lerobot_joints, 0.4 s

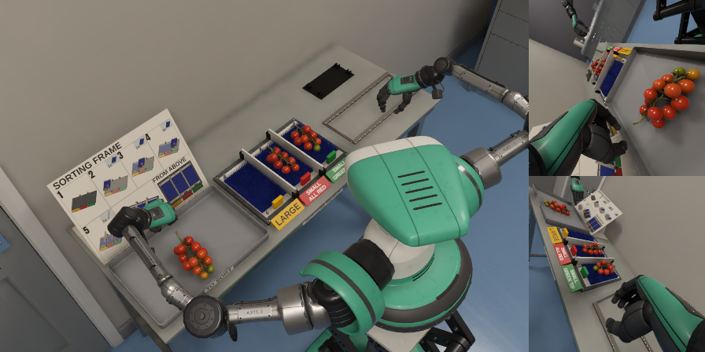R joints 65 119 -59 111 141 -53 -53, 383 -452 1040, 14 10 -99, 81 57 17, 26, tips 15 26 124, 21 68 125, 4 67 125, -13 68 121, -27 70 109. L joints 79 52 -56 63 110 -84 -100, 607 321 966, 37 -7 -93, 17 98 -1, 10, tips 15 -29 125, 15 -65 126, 7 -43 74, -10 -40 66, -21 -39 59. Torso joints 230. Base. Camera -223 637 2189, 48 -41 -78, -70 -71 -5
{"right_j1.pos": 65.4, "right_j2.pos": 119.4, "right_j3.pos": -58.5, "right_j4.pos": 110.9, "right_j5.pos": 140.8, "right_j6.pos": -53.3, "right_j7.pos": -52.9, "right_grip.pos": 27, "right_thumb_x.pos": 15.0, "right_thumb_y.pos": 26.2, "right_thumb_z.pos": 124.0, "right_index_x.pos": 21.1, "right_index_y.pos": 67.6, "right_index_z.pos": 125.2, "right_middle_x.pos": 3.7, "right_middle_y.pos": 67.0, "right_middle_z.pos": 124.9, "right_ring_x.pos": -12.9, "right_ring_y.pos": 67.8, "right_ring_z.pos": 121.2, "right_little_x.pos": -27.2, "right_little_y.pos": 70.3, "right_little_z.pos": 108.8, "left_j1.pos": 78.8, "left_j2.pos": 52.4, "left_j3.pos": -55.7, "left_j4.pos": 63.1, "left_j5.pos": 110.1, "left_j6.pos": -84.0, "left_j7.pos": -100.2, "left_grip.pos": 11, "left_thumb_x.pos": 15.1, "left_thumb_y.pos": -28.8, "left_thumb_z.pos": 124.7, "left_index_x.pos": 15.3, "left_index_y.pos": -64.8, "left_index_z.pos": 125.7, "left_middle_x.pos": 6.6, "left_middle_y.pos": -43.4, "left_middle_z.pos": 74.1, "left_ring_x.pos": -10.0, "left_ring_y.pos": -40.0, "left_ring_z.pos": 66.1, "left_little_x.pos": -21.4, "left_little_y.pos": -39.1, "left_little_z.pos": 59.3, "t1.pos": 230.3, "forward.pos": 0.0, "left.pos": 0.0, "turn_left.pos": 0.0}

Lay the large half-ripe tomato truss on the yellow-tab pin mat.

{"right_j1.pos": 65.4, "right_j2.pos": 119.4, "right_j3.pos": -58.5, "right_j4.pos": 110.9, "right_j5.pos": 140.8, "right_j6.pos": -53.3, "right_j7.pos": -52.8, "right_grip.pos": 27, "right_thumb_x.pos": 15.1, "right_thumb_y.pos": 26.4, "right_thumb_z.pos": 123.6, "right_index_x.pos": 21.1, "right_index_y.pos": 67.1, "right_index_z.pos": 124.6, "right_middle_x.pos": 3.7, "right_middle_y.pos": 66.5, "right_middle_z.pos": 124.6, "right_ring_x.pos": -12.9, "right_ring_y.pos": 68.6, "right_ring_z.pos": 121.2, "right_little_x.pos": -27.1, "right_little_y.pos": 70.8, "right_little_z.pos": 108.8, "left_j1.pos": 78.3, "left_j2.pos": 52.6, "left_j3.pos": -55.6, "left_j4.pos": 62.5, "left_j5.pos": 110.0, "left_j6.pos": -84.0, "left_j7.pos": -101.2, "left_grip.pos": 10, "left_thumb_x.pos": 15.1, "left_thumb_y.pos": -28.6, "left_thumb_z.pos": 124.3, "left_index_x.pos": 15.3, "left_index_y.pos": -64.6, "left_index_z.pos": 125.5, "left_middle_x.pos": 6.6, "left_middle_y.pos": -43.6, "left_middle_z.pos": 73.9, "left_ring_x.pos": -10.0, "left_ring_y.pos": -40.6, "left_ring_z.pos": 65.3, "left_little_x.pos": -21.2, "left_little_y.pos": -39.1, "left_little_z.pos": 59.3, "t1.pos": 230.3, "forward.pos": 0.0, "left.pos": 0.0, "turn_left.pos": 0.0}
